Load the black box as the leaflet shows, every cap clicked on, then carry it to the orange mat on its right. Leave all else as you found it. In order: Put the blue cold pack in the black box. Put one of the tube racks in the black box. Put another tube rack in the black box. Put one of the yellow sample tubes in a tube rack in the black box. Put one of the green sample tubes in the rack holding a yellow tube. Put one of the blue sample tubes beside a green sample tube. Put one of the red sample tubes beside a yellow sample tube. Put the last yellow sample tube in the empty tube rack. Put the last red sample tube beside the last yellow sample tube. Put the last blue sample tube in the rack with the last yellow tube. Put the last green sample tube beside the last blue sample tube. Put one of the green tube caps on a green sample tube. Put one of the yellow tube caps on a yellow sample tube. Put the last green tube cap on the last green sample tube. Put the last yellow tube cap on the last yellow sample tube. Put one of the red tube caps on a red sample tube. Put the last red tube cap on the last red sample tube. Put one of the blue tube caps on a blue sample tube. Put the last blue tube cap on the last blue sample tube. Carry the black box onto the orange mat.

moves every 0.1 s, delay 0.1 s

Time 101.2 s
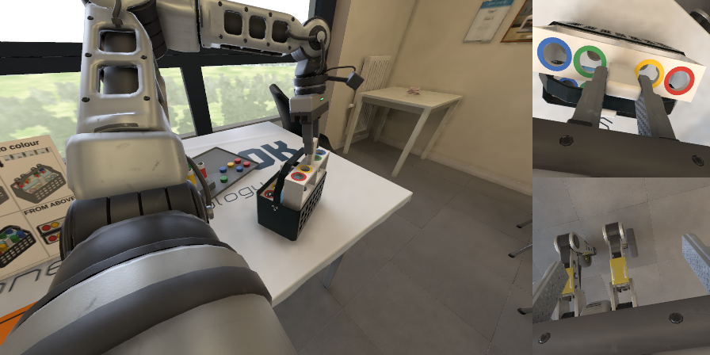C535 R591538225500600500552500415110e600516161 L528551348515598490445499416028e451491333 E558536

L500508500
L501518499
L501527499
L501531499
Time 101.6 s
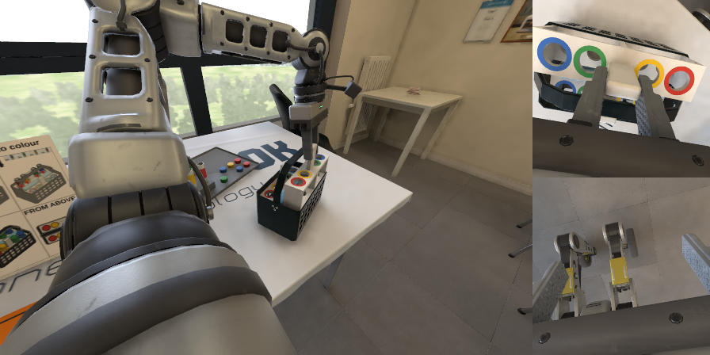C535 R591538225500600500552500415110e600516161 L528556347514598490445499416028e451492334 E558536

L500530499500500499500
L500525500
L500519500
L500515500
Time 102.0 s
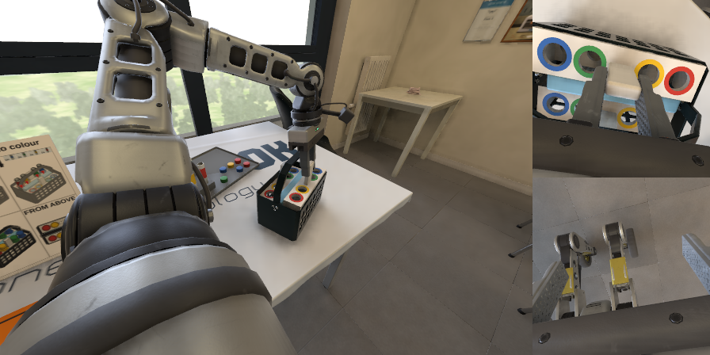C535 R591538225500600500552500415110e600516161 L528568347515598490445500416028e452495336 E558536

L500511500
L500509500
L500506500
L500503500
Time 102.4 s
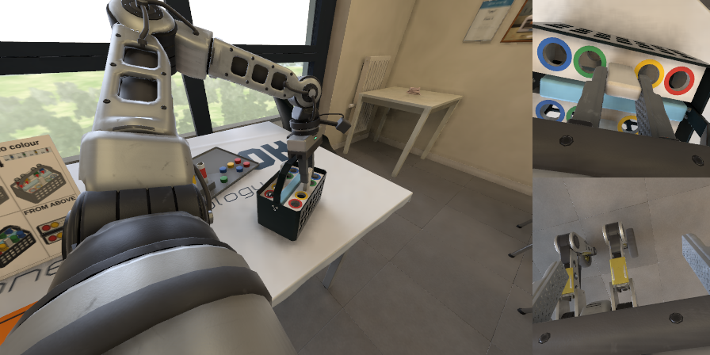C535 R591538225500600500552500415110e600516161 L528573347515598490445500416028e453497337 E558536

hold
hold
L501500500500500500515
hold
hold
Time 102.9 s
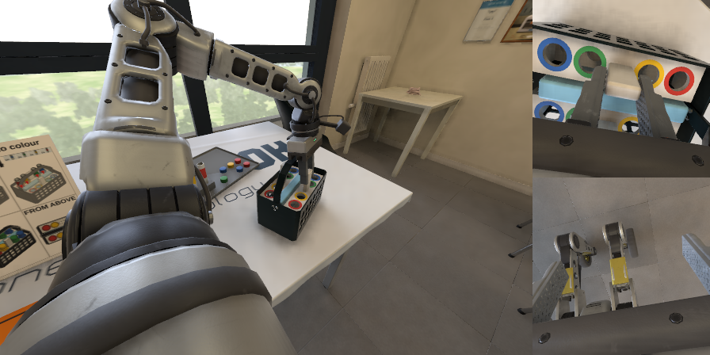C535 R591538225500600500552500415110e600516161 L528573348515598490445500417042e453497338 E558536

hold
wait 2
L500494499
L501487498
L502478498
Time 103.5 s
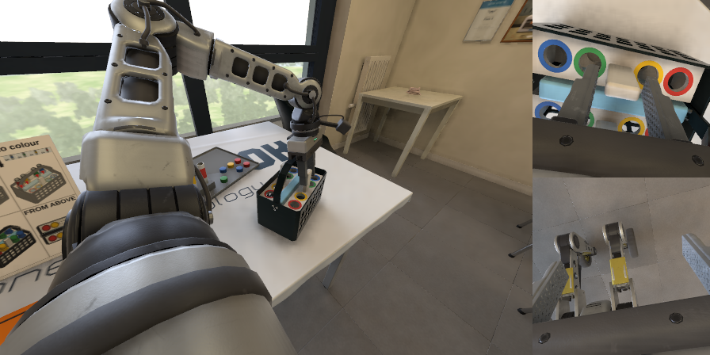C535 R591538225500600500552500415110e600516161 L528572347515598490445500416043e453497337 E558536

L501471499
L501464501
L500460502500500500495
L498463502500499500500
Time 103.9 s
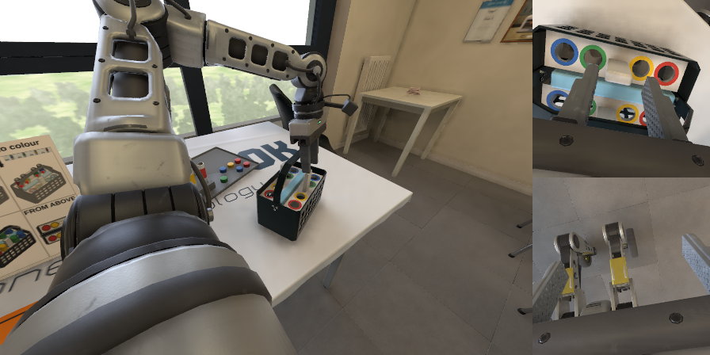C535 R591538225500600500552500415110e600516161 L529561347515598490445500416043e452493335 E558536

L495471503500497500500
L488482505500494499500
L479492507500491499500
L470497509499489499500
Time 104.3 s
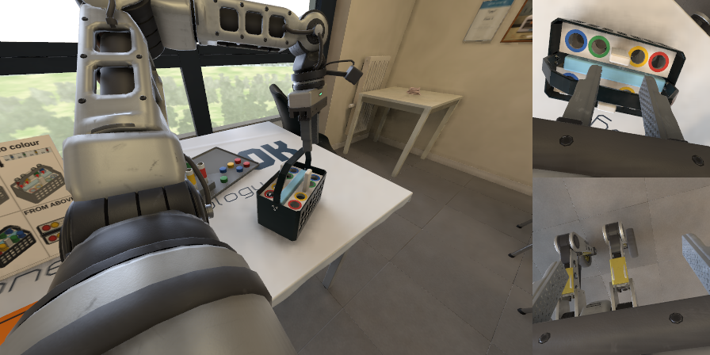C535 R591538225500600500552500415110e600516161 L526548349516598491449500414038e448491332 E558536

L463498511499488498500
L456499512499488499500
L451500513499489499500
L449500513500489499500e464510476
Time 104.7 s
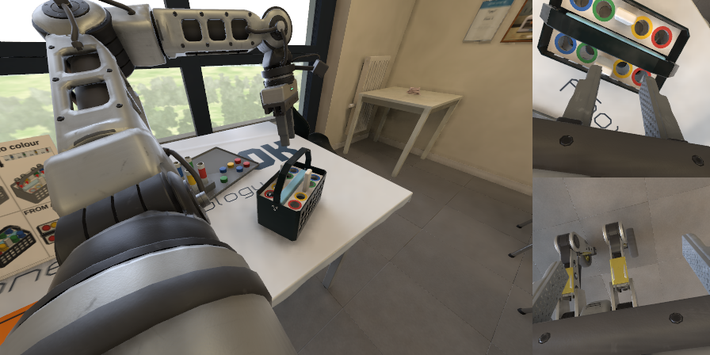C535 R591538225500600500552500415110e600516161 L511547353520598493464500407038e433499329 E558536

L448500512500489500500
L448500512500488500500
L450501512499488499500
L453501512499488499500
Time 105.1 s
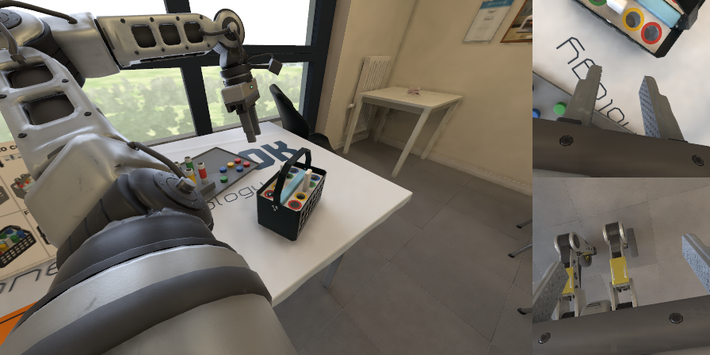C535 R591538225500600500552500415110e600516161 L490547359523597496480500402038e419502318 E558536

L455502512500488500500
L453506512500488500500
L451512512500489500500
L450516512500489500500
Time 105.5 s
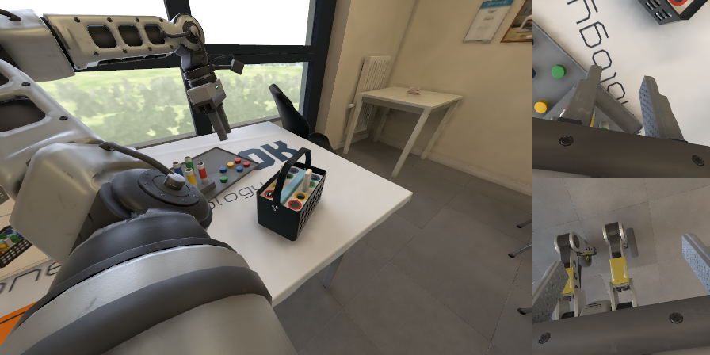C535 R591538225500600500552500415110e600516161 L470548364526597499498500400038e412502307 E558536

L451519512501488500500
L454521511501488500500
L458522509500488500500
L464522508500488500500
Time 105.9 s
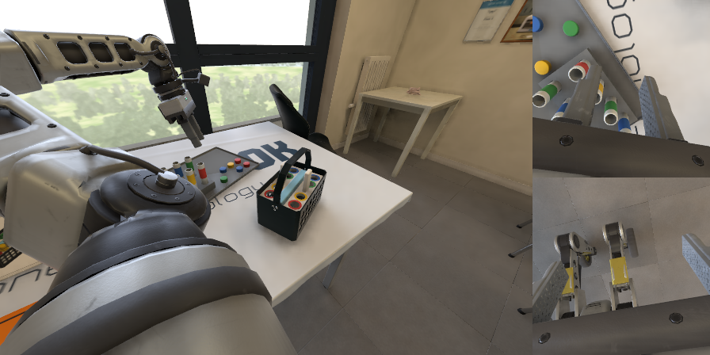C535 R591538225500600500552500415110e600516161 L449556369526596504515500401038e407505300 E558536

L471523507500489500500
L480523505500489500500
L488523503500490500500
L494523501501494500500
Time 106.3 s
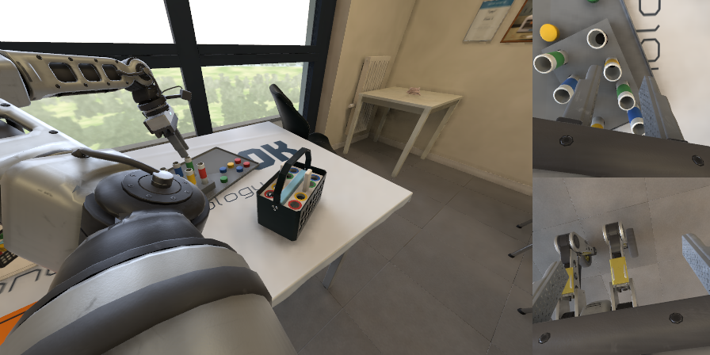C535 R591538225500600500552500415110e600516161 L437566372526596508532499405038e405507297 E558536

L498523500
L500519500500500500500
L501514500
L500507500
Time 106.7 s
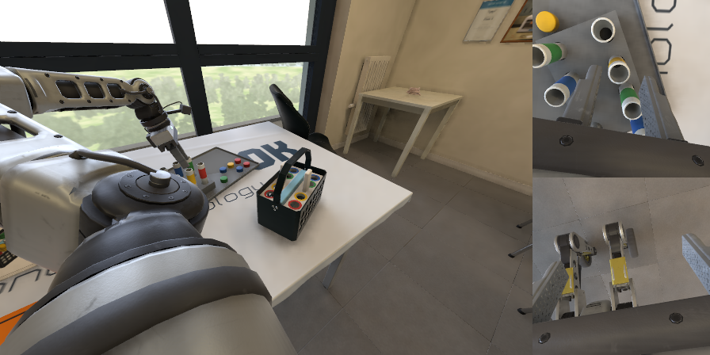C535 R591538225500600500552500415110e600516161 L435575372526596510537500407038e404509297 E558536

L500502500
hold
hold
L501504500
L501509501
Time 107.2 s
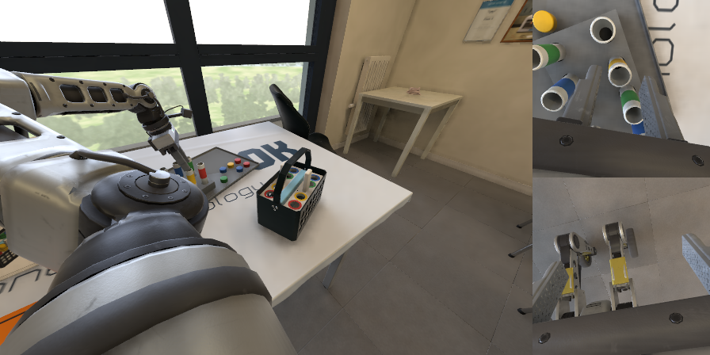C535 R591538225500600500552500415110e600516161 L435577372526596510537500407038e404510298 E558536

L501513501
L501515500
L501513500
L501509500
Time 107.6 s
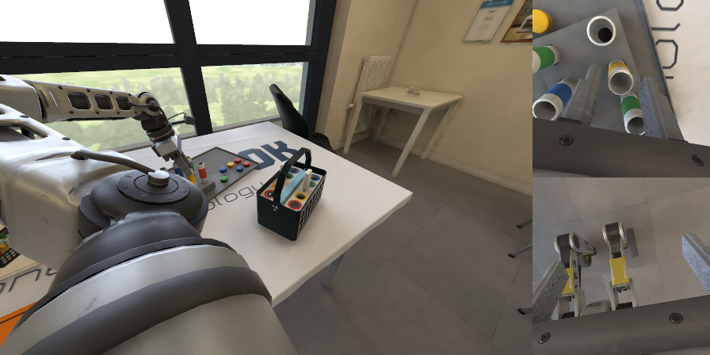C535 R591538225500600500552500415110e600516161 L436583372526596510536500407038e404511299 E558536

L500505500
hold
hold
hold
L500500500500500500462
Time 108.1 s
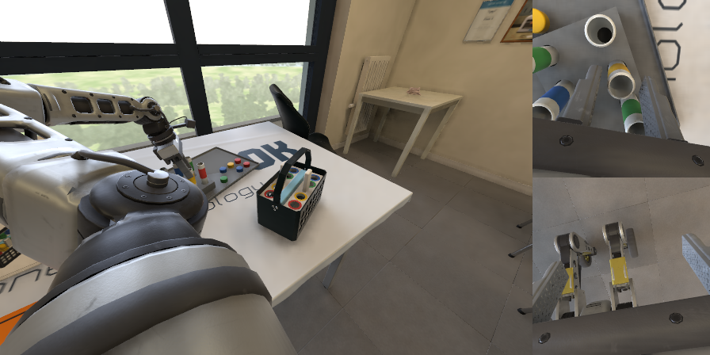C535 R591538225500600500552500415110e600516161 L436585372526596510536500407038e404512300 E558536

hold
hold
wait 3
L500496501
L501492501
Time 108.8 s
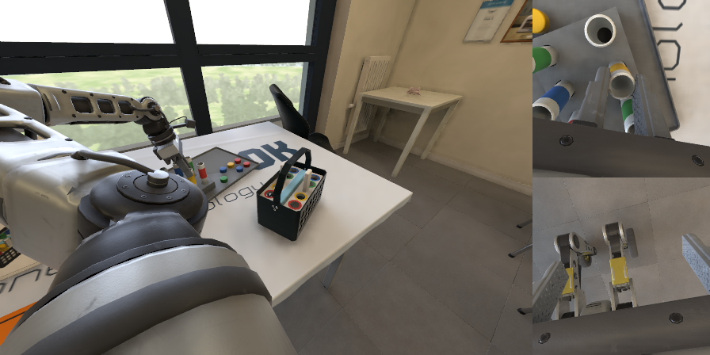C535 R591538225500600500552500415110e600516161 L436585372526596510536500407023e404512300 E558536

L500486501
L500481501
L500475500
L500470500
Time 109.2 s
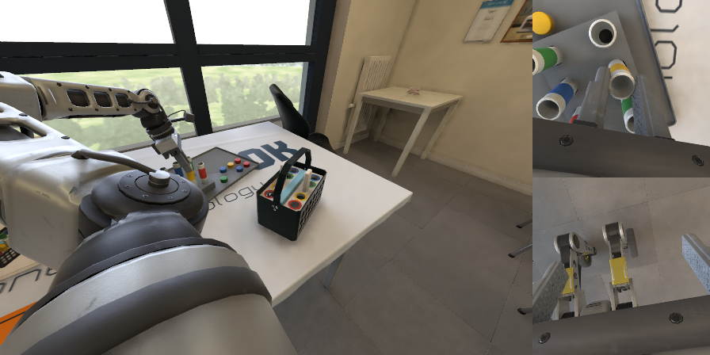C535 R591538225500600500552500415110e600516161 L436579373526596510537500407023e405510299 E558536

L500462500
L501456500
L501457499e503490497
L503464499
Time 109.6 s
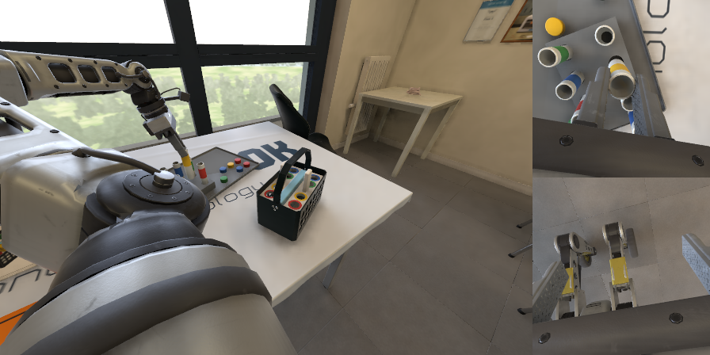C535 R591538225500600500552500415110e600516161 L436563373526596510536500407023e406505297 E558536

L508476498
L514486497
L523492495
L530494493e501501503
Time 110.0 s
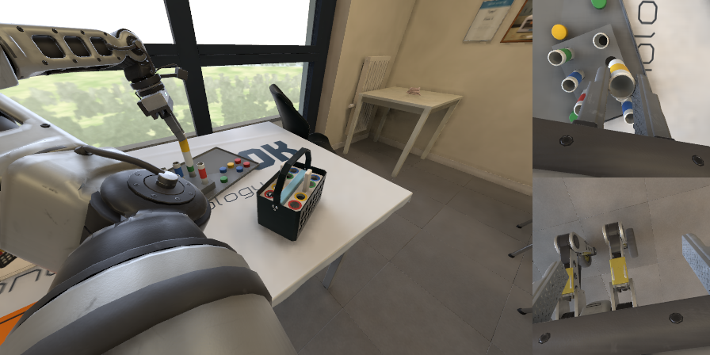C535 R591539225500600500552500415110e600516161 L438553372526596510536500407023e407502297 E558536

L537494492e500506506
L542493492
L548494490
L551496488
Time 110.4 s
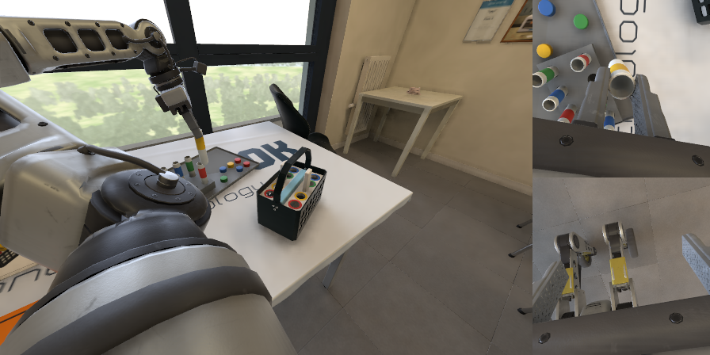C535 R591538225500600500552500415110e600516161 L454549369526596510536500407023e408502299 E558536

L553497487
L553497486
L551498485
L549499485
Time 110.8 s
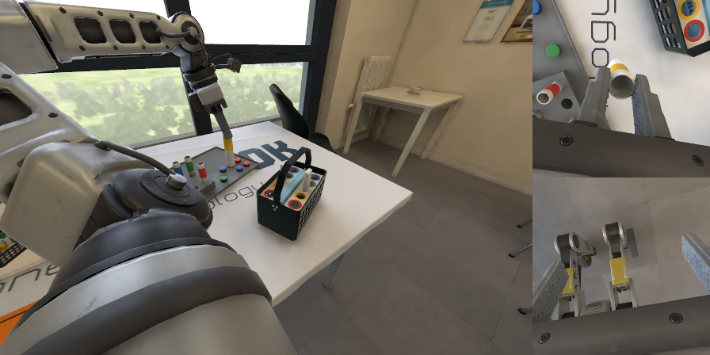C535 R591538225500600500552500415110e600516161 L476547363525596510537500407023e413498305 E558536

L547501484
L546503483
L542505484
L536507486
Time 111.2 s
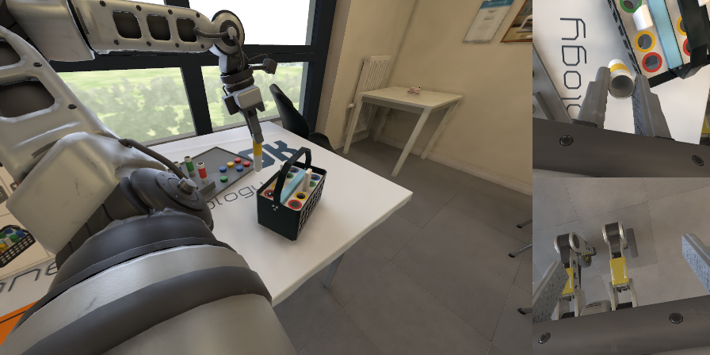C535 R591538225500600500552500415110e600516161 L497548356525596510537500407023e421494313 E558536

L524510490
L513513495
L505512498
L502510499
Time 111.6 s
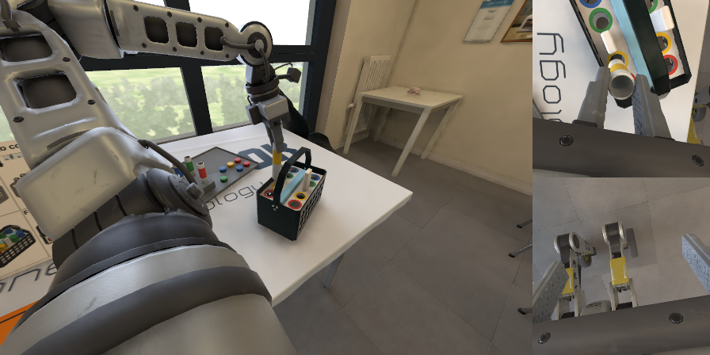C535 R591538225500600500552500415110e600516161 L508552351526596510536500407023e427493319 E558536

L501506500
hold
hold
hold
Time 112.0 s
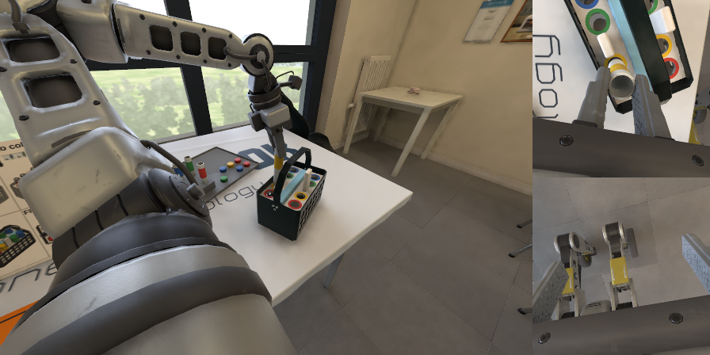C535 R591538225500600500552500415110e600516161 L508555351526596510536500407023e427493320 E558536

L499503500
L499506500
L499509500
L500511500499500500500
L500513500
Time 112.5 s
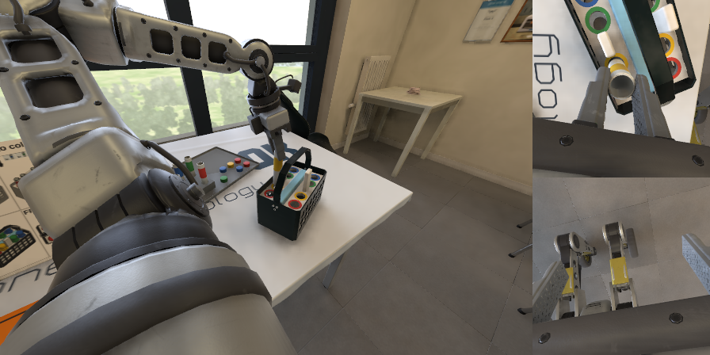C535 R591538225500600500552500415110e600516161 L508557351526596510536500407023e427494320 E558536

L500514500
L500515500
L500516501
L500517500
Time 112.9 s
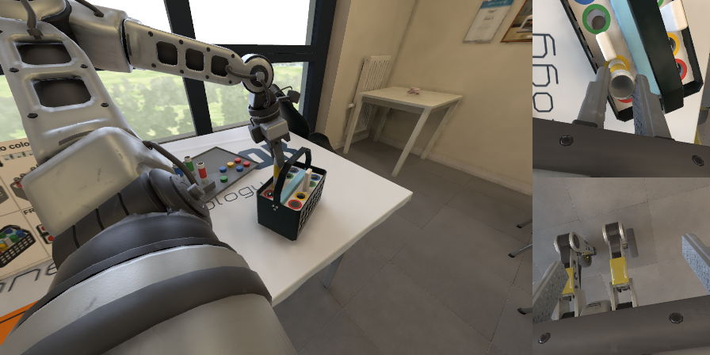C535 R591538225500600500552500415110e600516161 L508563351526596509536499407023e428495322 E558536

L500518499
L501519499
L501519501
L500516501
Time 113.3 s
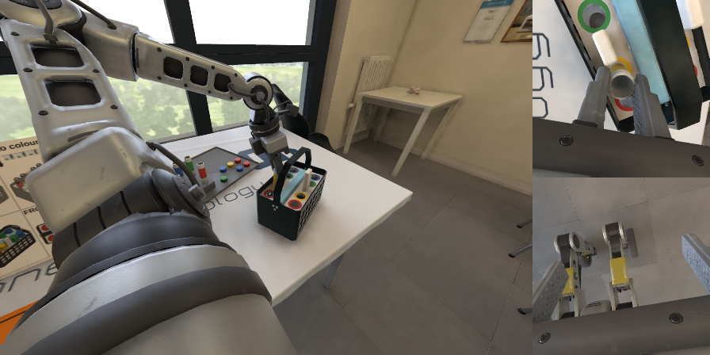C535 R591538225500600500552500415110e600516161 L508571351526596509536499407023e429496324 E558536

L500511500
L500506500
hold
hold
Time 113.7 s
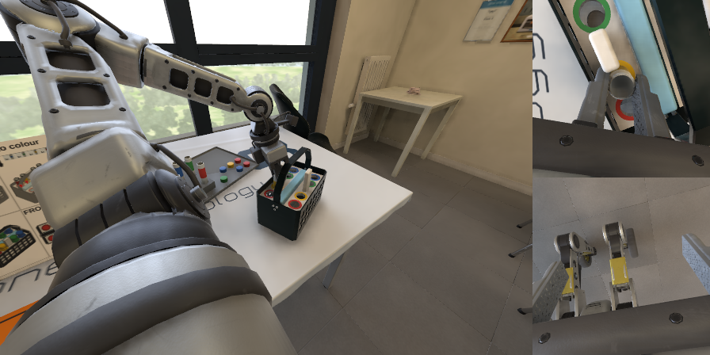C535 R591538225500600500552500415110e600516161 L508576351526596509536499407023e430498326 E558536

hold
L499501500
L499502500
L500503500
L500503500
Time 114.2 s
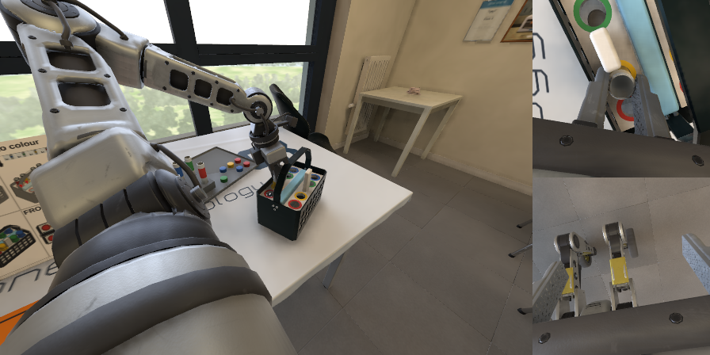C535 R591538225500600500552500415110e600516161 L508576351526596509536499407023e430498326 E558536

hold
hold
L500503500500500500515
L500503500500500500505
hold
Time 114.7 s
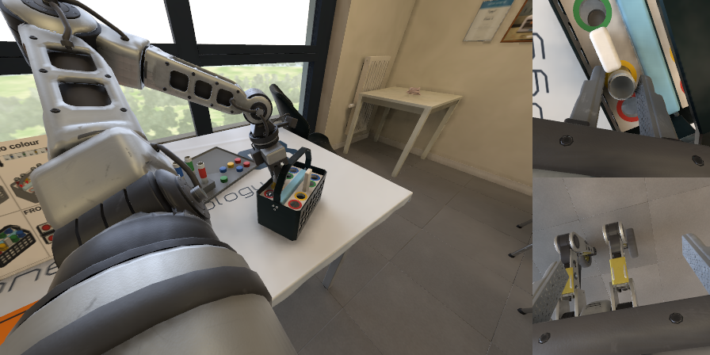C535 R591538225500600500552500415110e600516161 L508577351526596509536499407036e430498326 E558536

hold
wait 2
L500496500
L501492500
L500486500
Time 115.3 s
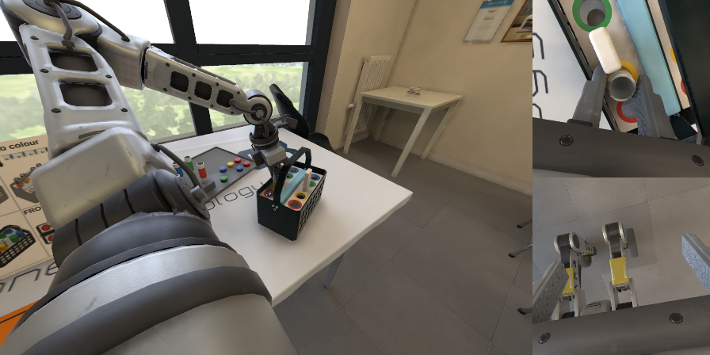C535 R591538225500600500552500415110e600516161 L508577351526596509536499407028e430498326 E558536

L499479501
L498471502
L496467503500501500510
L490475504500506500500
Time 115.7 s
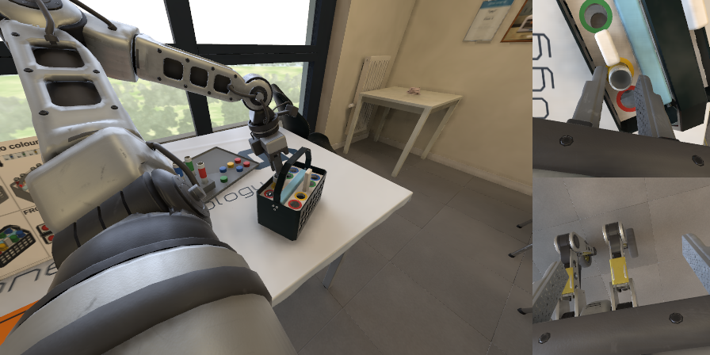C535 R591538225500600500552500415110e600516161 L508568352526596509537499407028e428496323 E558536

L483485504500511500500
L472493504500513500500
L462494504500514500500
L454495505500515500500
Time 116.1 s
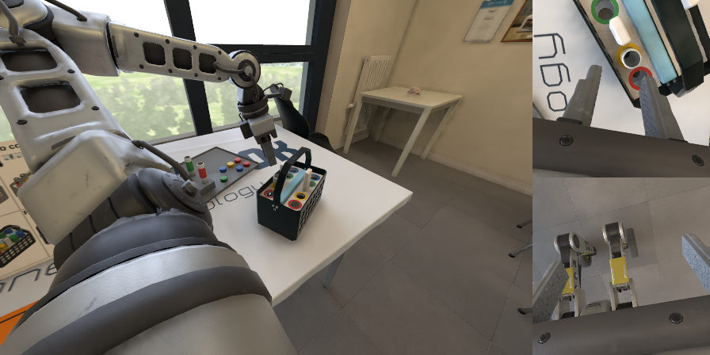C536 R591538225500600500552500415110e600516161 L500560353527596506524499403038e422497317 E558536

L449496506500515501500
L447497506500514501500
L447497505500514501500
L450498505500515500500
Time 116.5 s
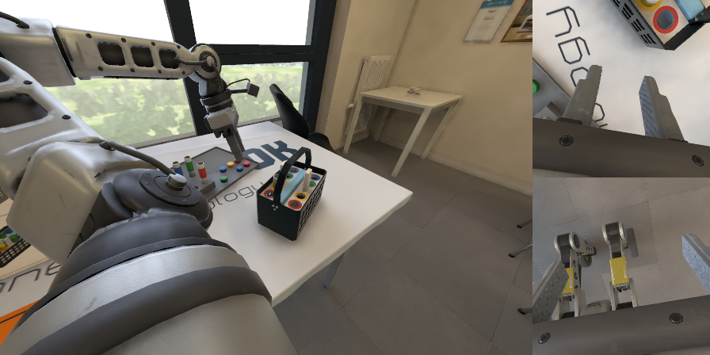C535 R591538225500600500552500415110e600516161 L480558356528596500503500400038e412501306 E558536

L453499506501515500500
L453503506501514501500
L450508506500514502500
L449511507500514501500
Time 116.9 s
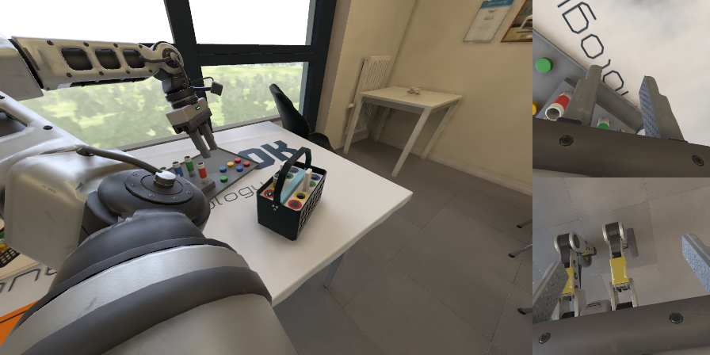C535 R591538225500600500552500415110e600516161 L459558358528596495482500402038e406506299 E558536

L450512508500514500500
L455513508500514501500
L461514506500514501500
L472515504500513501500
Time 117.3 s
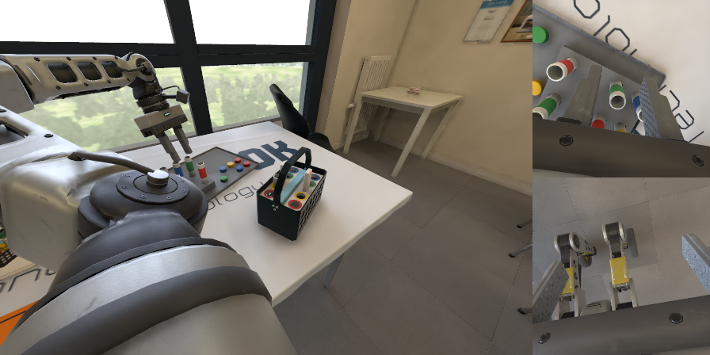C535 R591538225500600500552500415110e600516161 L440562361527596490464500407038e404510298 E558536

L481517503500512501500
L491520501500508501500
L497522501
L499519500
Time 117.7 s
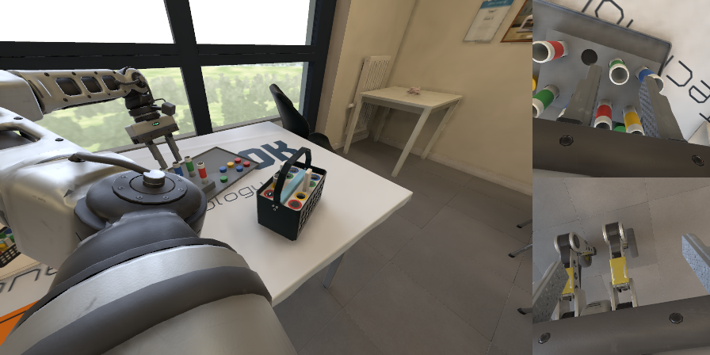C535 R591538225500600500552500415110e600516161 L429571363524596485447500415038e404514300 E558536

L500514501
L500507501
hold
hold
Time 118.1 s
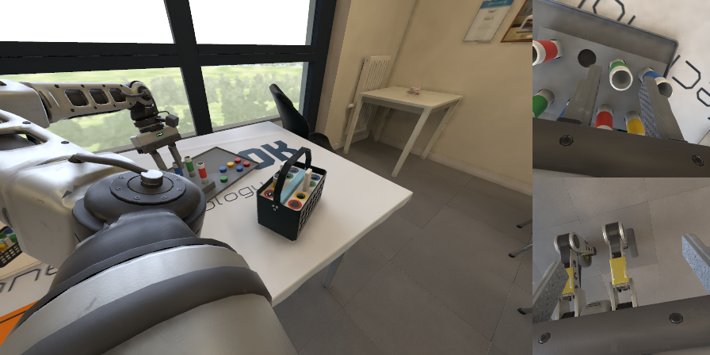C535 R591538225500600500552500415110e600516161 L429577363523596485447500415038e404515301 E558536

L499504500
L499508500
L499513499501500500500
L498514499
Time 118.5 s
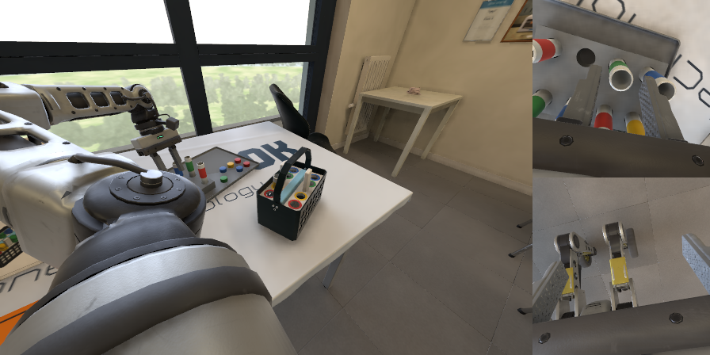C535 R591538225500600500552500415110e600516161 L429579363523596485447500415038e404516301 E558536

L498512499
L499509500
L499505500
hold
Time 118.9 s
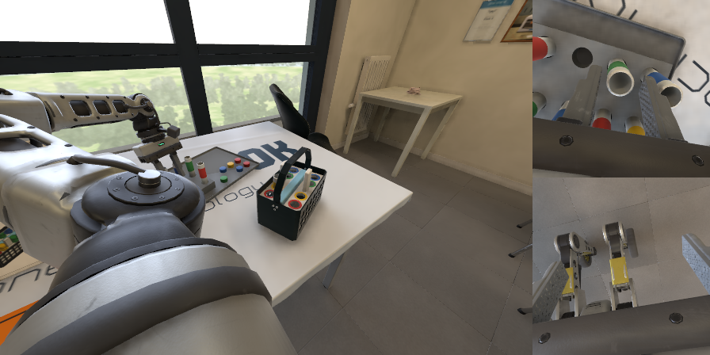C535 R591538225500600500552500415110e600516161 L428584362523596486447500415038e403517300 E558536

hold
hold
L500500500500500500462
hold
hold
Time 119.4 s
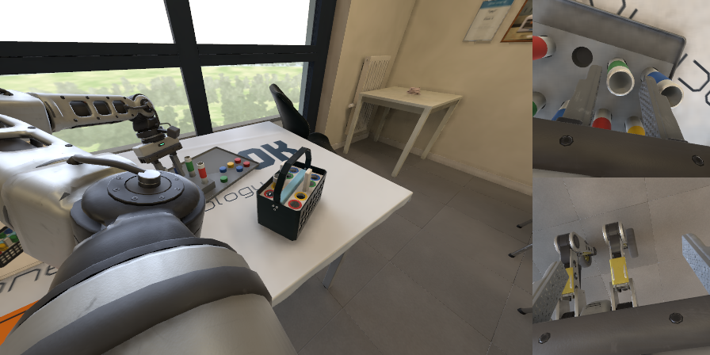C535 R591538225500600500552500415110e600516161 L428584363523596486447500415025e403517300 E558536

hold
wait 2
L500497500
L500493500
L500487500
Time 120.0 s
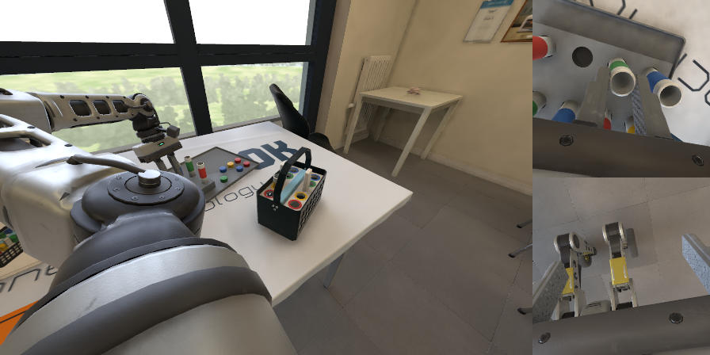C535 R591538225500600500552500415110e600516161 L428583362523596486447500415023e403517300 E558536

L501481500
L501476500
L500473500
L500466500
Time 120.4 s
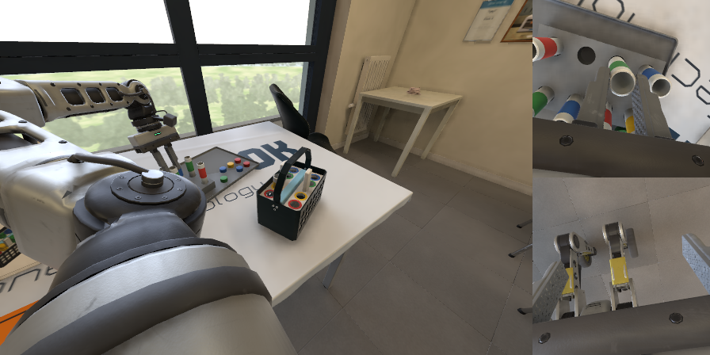C535 R591538225500600500552500415110e600516161 L428574363523596486447500415023e404515300 E558536

L501459500
L501457500e503490501
L502460500500501500500
L504473500500505500500
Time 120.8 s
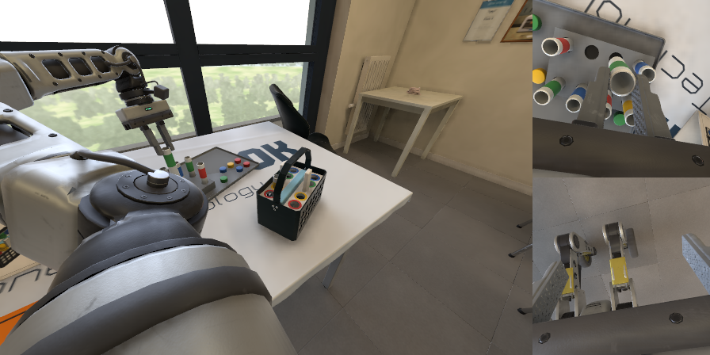C535 R591538225500600500552500415110e600516161 L428558363523596486447501415023e405510299 E558536

L507486501499510500500
L514492504499513500500
L521493507500514500500
L528494509500514500500e512492519
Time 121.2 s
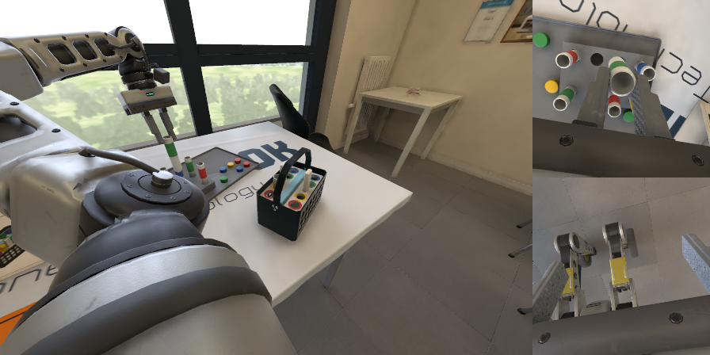C535 R591538225500600500552500415110e600516161 L433551364521596482435500424023e407508302 E558536

L534495512500515499500e516488522
L540495514500515499500e521485524
L545495515500514500500
L548495514500514500500e523498531
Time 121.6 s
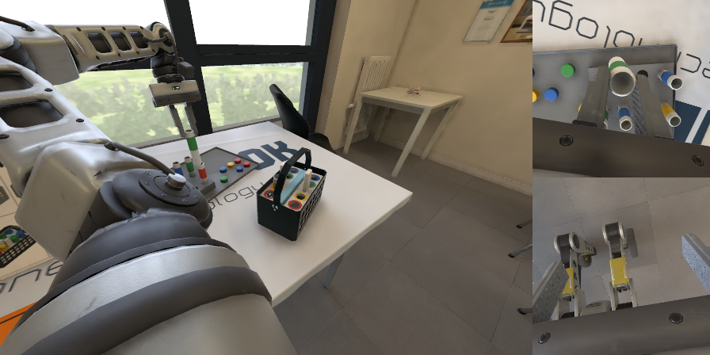C535 R591538225500600500552500415110e600516161 L448549369516596478420500440023e414504312 E558536

L549495514500514500500e527496529
L550496513500514500500
L552496512501514499500e531503530
L550497511501514499500
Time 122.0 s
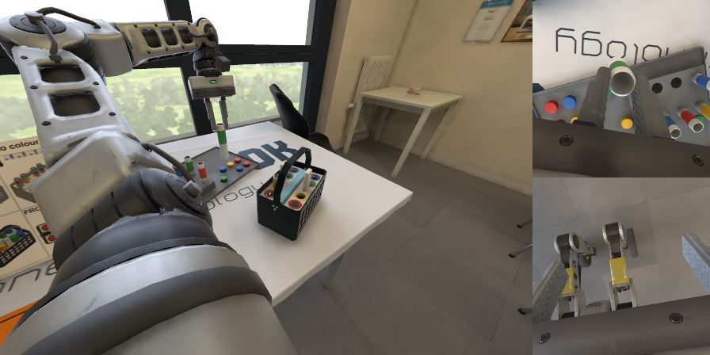C535 R591538225500600500552500415110e600516161 L466546374511596475410499456023e425503325 E558536

L547497508500514499500
L545497506500513499500
L545498503501514499500
L542499499501515500500
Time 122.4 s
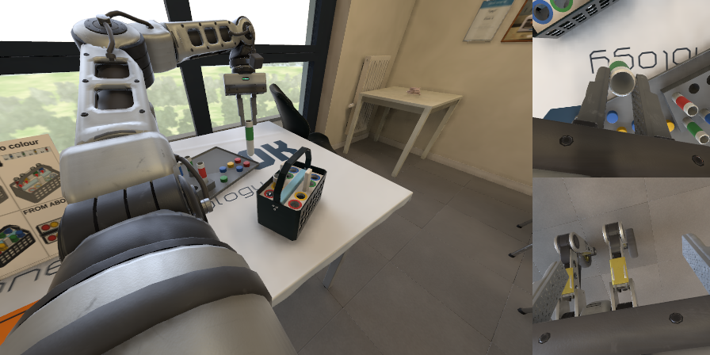C535 R591538225500600500552500415110e600516161 L489545377506596473403500478023e440502335 E558536

L538500494500515500500
L536500488500513499500
L536501482500512499500
L534503479500512500500
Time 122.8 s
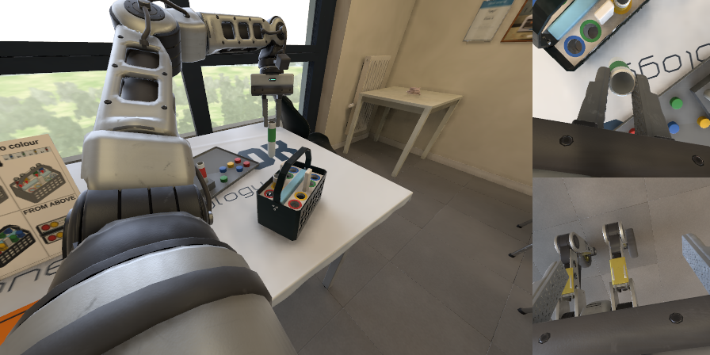C535 R591538225500600500552500415110e600516161 L505545373500596472400500498023e453497338 E558536

L530506479500511500500
L521516484500507499500
L512526492
L505524498
